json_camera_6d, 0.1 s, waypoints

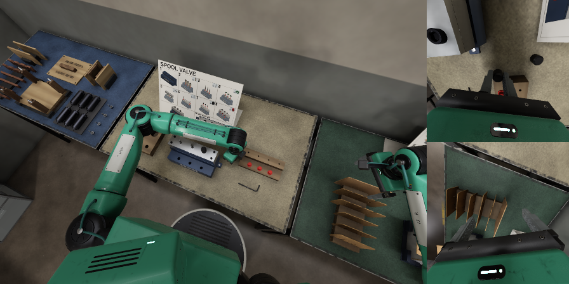R 523 127 680, 7 40 92, -8 -91 40, 110. L 100 74 936, 6 40 92, 62 -73 27, 23. Base. Camera 942, -7 -39 -92
{"right": {"position": [0.523, 0.127, 0.680], "rotation": [-0.995, 0.100, 0.030, -0.079, -0.913, 0.400], "gripper": 0.110}, "left": {"position": [0.100, 0.074, 0.936], "rotation": [-0.778, -0.554, 0.295, 0.624, -0.732, 0.273], "gripper": 0.023}, "base": [0.000, 0.000, 0.000]}

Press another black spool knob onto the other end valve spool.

{"right": {"position": [0.523, 0.128, 0.680], "rotation": [-0.994, 0.105, 0.027, -0.085, -0.912, 0.402], "gripper": 0.110}, "left": {"position": [0.086, 0.036, 0.899], "rotation": [-0.684, -0.651, 0.330, 0.727, -0.649, 0.226], "gripper": 0.000}, "base": [0.000, 0.000, 0.000]}
